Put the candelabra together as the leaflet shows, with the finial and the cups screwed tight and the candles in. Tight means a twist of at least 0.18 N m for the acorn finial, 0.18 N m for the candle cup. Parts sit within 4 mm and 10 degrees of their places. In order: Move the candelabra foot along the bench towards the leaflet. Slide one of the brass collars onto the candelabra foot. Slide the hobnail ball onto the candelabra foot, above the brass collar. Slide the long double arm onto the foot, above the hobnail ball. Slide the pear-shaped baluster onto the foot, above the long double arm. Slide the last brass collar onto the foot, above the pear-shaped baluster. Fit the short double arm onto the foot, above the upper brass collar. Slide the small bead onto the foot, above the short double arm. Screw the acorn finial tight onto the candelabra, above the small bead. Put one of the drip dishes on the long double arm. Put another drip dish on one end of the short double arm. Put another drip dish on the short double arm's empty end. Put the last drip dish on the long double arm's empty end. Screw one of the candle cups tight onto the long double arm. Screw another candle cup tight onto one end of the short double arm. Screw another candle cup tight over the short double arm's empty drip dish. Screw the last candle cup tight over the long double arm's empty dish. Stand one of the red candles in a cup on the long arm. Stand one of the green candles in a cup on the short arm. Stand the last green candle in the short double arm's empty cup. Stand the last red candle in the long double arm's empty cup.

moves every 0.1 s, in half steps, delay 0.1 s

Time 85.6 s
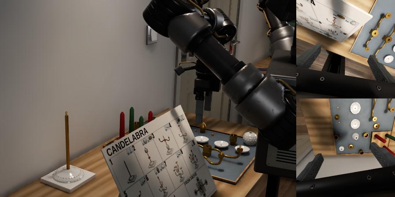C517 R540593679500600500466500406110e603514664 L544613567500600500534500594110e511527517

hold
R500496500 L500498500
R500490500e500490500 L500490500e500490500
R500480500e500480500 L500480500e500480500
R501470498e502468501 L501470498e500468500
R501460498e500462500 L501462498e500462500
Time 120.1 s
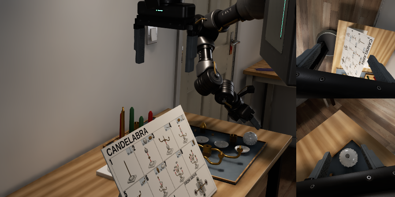C517 R607653653561571536552500414070e553561671 L507551469500600500417500555110e538467417

R504560502
R501564502
R501556502
R500542500
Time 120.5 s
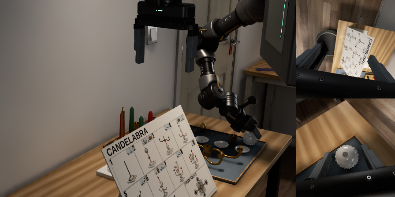C517 R607664654557570542559500419070e552571664 L507551469500600500417500555110e538467417

R499526498
R499512498e511510502
R500504500501500502474e513506506
Re511504505
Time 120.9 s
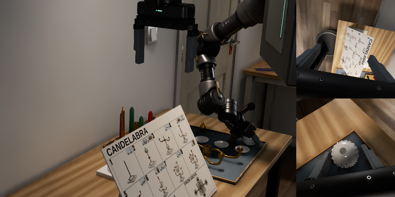C517 R607669654557571542559500419070e554575662 L507551469500600500417500555110e538468417

hold
hold
hold
hold
R500494500
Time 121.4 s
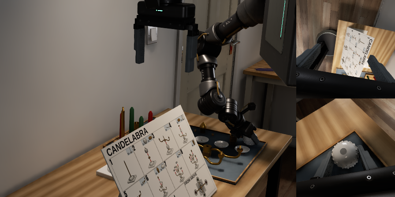C517 R607669654557571542559500419054e555575663 L507551469500600500417500555110e538468417

R502476499
R503458501
R500450500
R500456500499500498500
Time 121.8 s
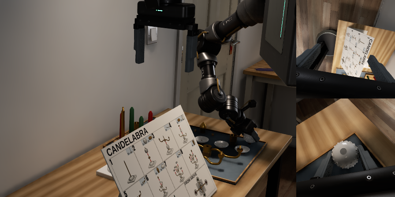C517 R608665654557571542559500419054e555573665 L507551469500600500417500555110e538468417

R500476500
hold
R500498500
hold
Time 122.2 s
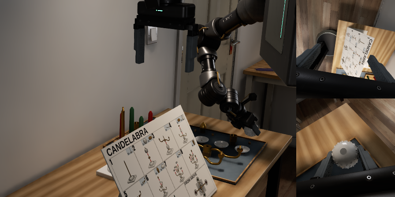C517 R608659654557571542559500419054e555570667 L507551469500600500417501555110e538468417

hold
R485486496
R466470489
R432450478e438456479
R406436466e408434463
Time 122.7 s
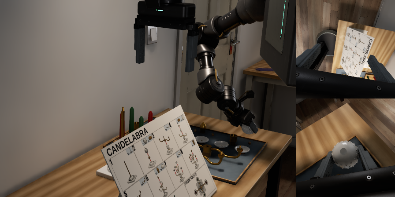C517 R603656653557571541559500419054e553568667 L507551469500600500417500555110e538468417

R384428459500494500500e390420443
R376426455498484501500e392416428
R370432452491460511500e400416418
R366438450478436522500e410408411
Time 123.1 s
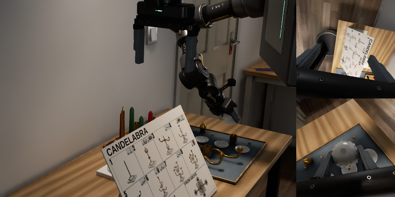C517 R580642644552573545565499424054e533553657 L507551469500600499417501555110e538468418

R369446447463418527500e440410442
R374448447450412526500e480406499
R389454449446414519500e521416558
R399460452446416512500e559430603
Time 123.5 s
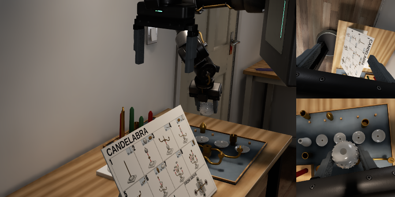C517 R554631634514590540595499470054e521535647 L507551469500600500417500555110e538468418

R404462453452414503500e578450614
R399460452459408496500e574456593
R394458448471400495500e539458548
R387458445488394501500e494460494
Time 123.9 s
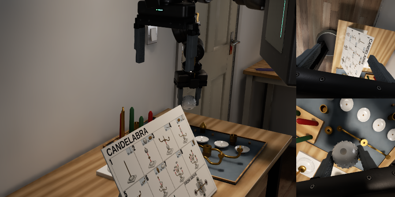C517 R535623624497599513595498531054e533523665 L507551470500600499417501555110e538467417

R387460445507394510500e462468453
R380458445521396524500e447470434
R381460444524400539500e455482439
R381458440520406552500e474496464
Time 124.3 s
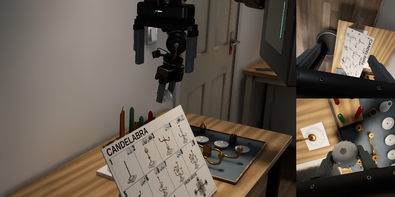C517 R512615614480597511550500587054e528516659 L507551469500600500417501555110e538468417

R391466440513414556500e499520503
R404468446504428550500e528532542
R416474450499440542500
R417476452495444537500
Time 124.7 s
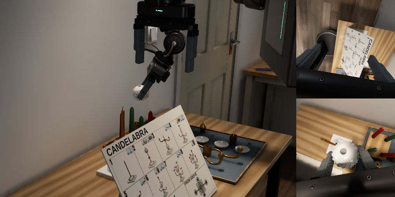C517 R491608601445584497496500600054e526517657 L507551469500600500417500555110e538468418

R410478444494444530500
R406482442492446524500e531542532
R426490450494466516500
R451500465
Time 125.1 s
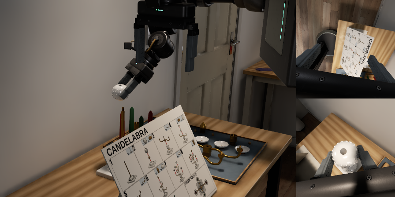C517 R473605590437572472460500591054e534527666 L507551470500600499417500555110e539468418

R481506482497498502500
hold
R501498502
hold
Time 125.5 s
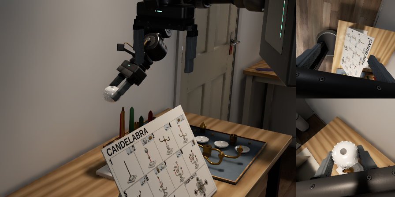C517 R469606587436571470457500590054e532529664 L507551469500600500417501555110e538468417

hold
hold
hold
hold
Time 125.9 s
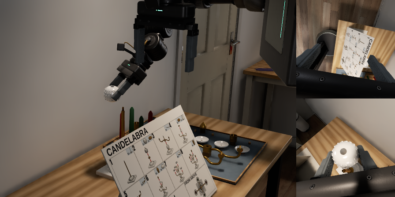C517 R469605587436571470457500590054e532529664 L507551469500600500417500555110e538468417

R502498499
hold
hold
hold
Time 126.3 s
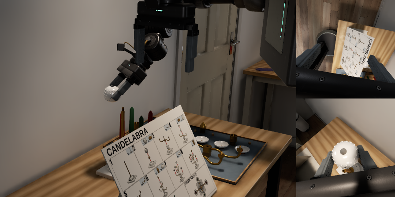C517 R469605587436571470457500590054e532529664 L507551469500600500417500555110e538468417

R504500499
R522502497
R542506494
R547512495
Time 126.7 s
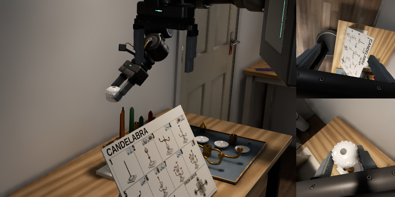C517 R472606586436571470457500590054e533529664 L507551469500600500417501555110e538468417

R539520498
R523528499
R511534498
R501538497
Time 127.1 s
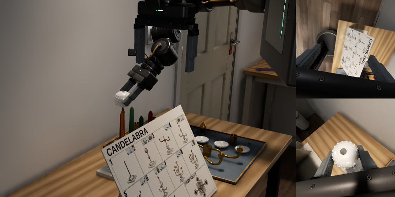C517 R478610586436571470457500590054e535533666 L507551469500600500417500555110e538468417

R499542498e500528493
R502556499e499536488
R503568498
R503578498
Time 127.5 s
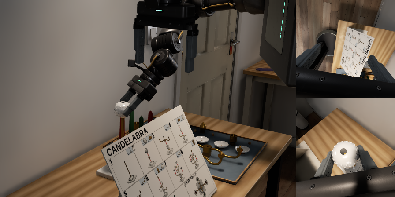C517 R478620586436571470457500590054e535539665 L507551469500600500417500555110e538468417

R501580497
R501582497
R501582497
R503582498
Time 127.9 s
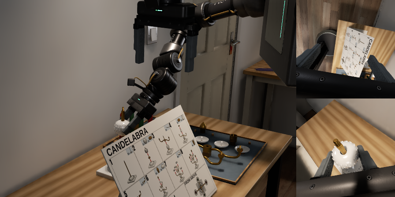C517 R478637586436571470457500590054e536551662 L507551469500600500417500555110e538468417

R505580497e503550472
R505574497e500542471
R505566497
R503550498
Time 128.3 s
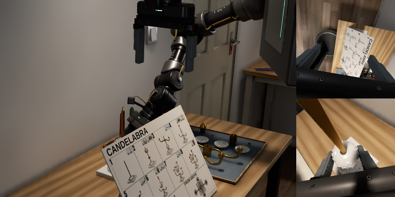C517 R478652586436571470457500591054e537561656 L507551469500600500417501555110e538468417

R502530496
R502514496
hold
R503504498
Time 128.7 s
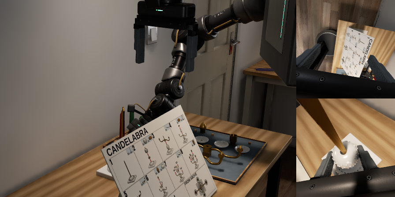C517 R478658586436570470458500591054e537565653 L507551469500600500417500555110e538468417

hold
hold
R503504498502500499520
hold
hold
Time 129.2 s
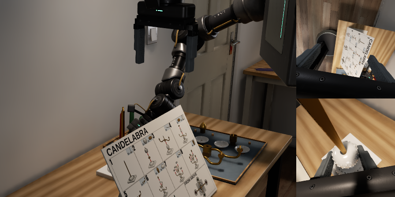C517 R478658586436570470458500591054e537566653 L507551469500600500417500555110e538468417

hold
R500500500
hold
R511492505
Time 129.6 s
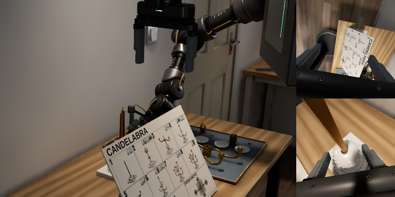C517 R478658585436571470458500591074e537566653 L507551469500600500417500555110e538468417

R527482511
R540470524499504498500
R549462537501514497500
R563454552503530493491
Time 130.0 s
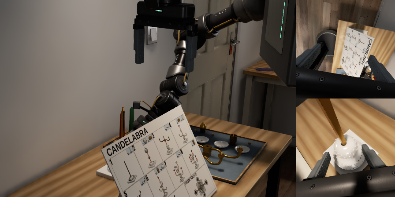C517 R484654588436571471459500591074e539564657 L507551469500600500417500555110e538468417

R586448565504548488500
R601454570503556486483e544488548
R606472566502560484500
R606488555499560484500
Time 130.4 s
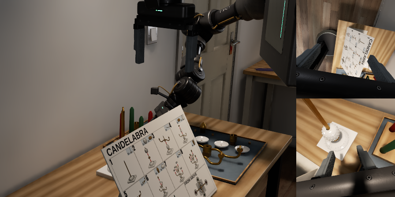C517 R501645601436577493490500600051e547560668 L507551469500600500417500555110e538468417

R587498541498550487500e572552517
R564502527499536491500e593574510
R548506521500528493500e613590504
R546508522501526494500e622586496
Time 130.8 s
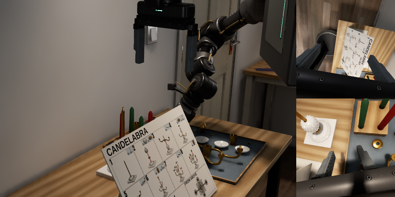C517 R517644608443582511521501598051e561568672 L507551469500600500417500555110e538468417

R546506522499526496500e603564492
R544504519498526494500e579544493
R550506522498530494500e562526495
R586522532495548489500e565520497
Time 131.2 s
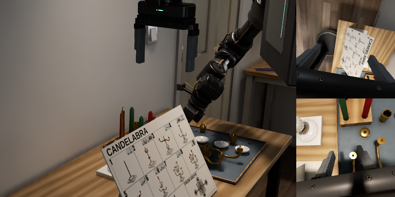C517 R526645613450584520538500592051e582582671 L507551469500600500417500555110e538468417

R614532542492562488500
R629544542491562487500
R614544535493548490500
R583540524497530495500
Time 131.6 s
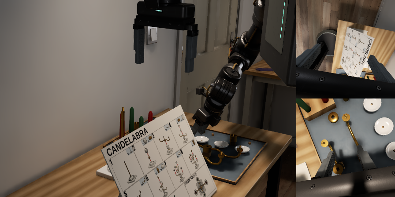C517 R548652620467589532570500571051e595585672 L507551469500600500417500555110e538468417

R547528512499514498500
R518516505
R506506501499500498500
hold
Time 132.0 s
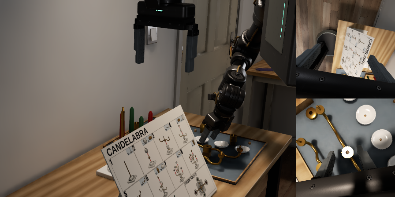C517 R557657623472590534577500564051e597583674 L507551469500600500417501555110e538468417

hold
hold
hold
R498518501
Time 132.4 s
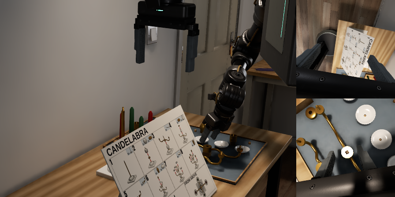C517 R557657623472590533576500564051e597582674 L507551469500600500417500555110e538468417

R498532504
R497538502
R498532501
R500528500
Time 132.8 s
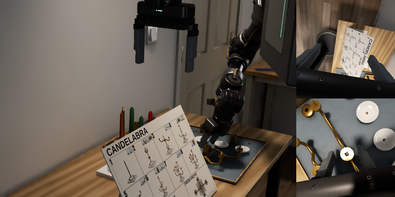C517 R557663623472590533576500564051e594583673 L507551469500600500417500555110e538468417

R501522502
R500514500
hold
hold
